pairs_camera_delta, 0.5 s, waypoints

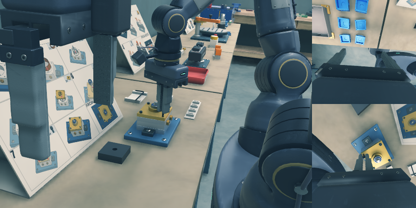R 20 9 839, -5 92 38, -70 -31 65, 7. L -73 8 291, -7 93 36, 27 -33 90, 110. Base. Camera 402, 7 -93 -36

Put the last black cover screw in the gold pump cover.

R: position x=-1 y=+11 z=+4 rotation rx=+0.0 ry=+0.0 rz=+0.1 grip=-7 | L: position x=+0 y=+0 z=+0 rotation rx=+0.0 ry=+0.0 rz=+0.1 | base forward=+0 left=+0 turn_left=+0.0
